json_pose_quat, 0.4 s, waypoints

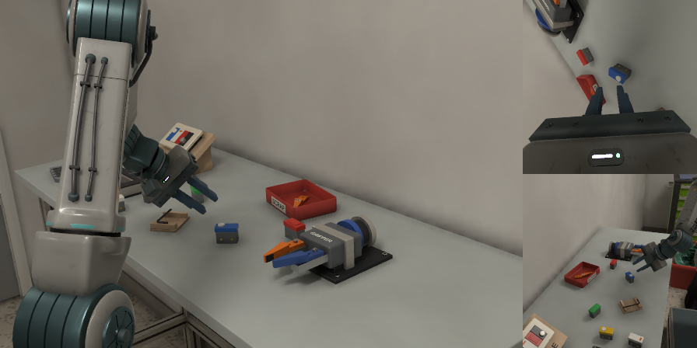R 491 308 96, 68 -21 -71, -57 47 -68, 24. Camera -204 -649 550, 63 71 -33, 73 -68 -7
{"arm": {"position": [0.491, 0.308, 0.096], "rotation": [0.268, -0.439, 0.813, -0.273], "gripper": 0.024}}

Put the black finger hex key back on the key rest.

{"arm": {"position": [0.483, 0.351, 0.094], "rotation": [0.248, -0.700, 0.576, -0.342]}}
